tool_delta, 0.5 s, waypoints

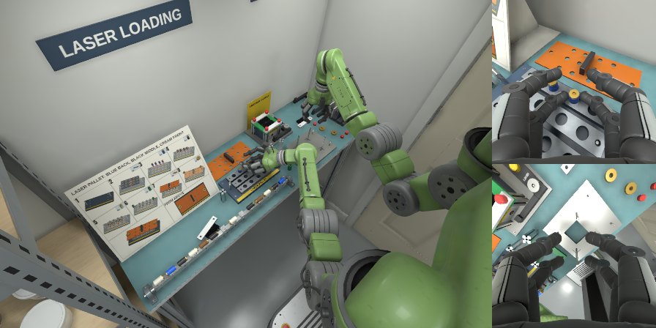R 282 709 814, 0 100 5, 100 0 -3, 30, tips 19 -23 146, 18 23 146, -18 23 146, -18 -23 146. L 5 829 676, -84 47 26, 30 1 95, 32, tips 18 24 147, 18 -24 146, -18 -15 148, -18 16 148. Base. Camera 874, 0 78 62, 100 0 0

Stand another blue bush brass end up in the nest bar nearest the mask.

R500500500500500500499t500499499i500499500m500500500r500500500 L511497496500500500513t500505500i500494500m500486499r500513499 B500500500
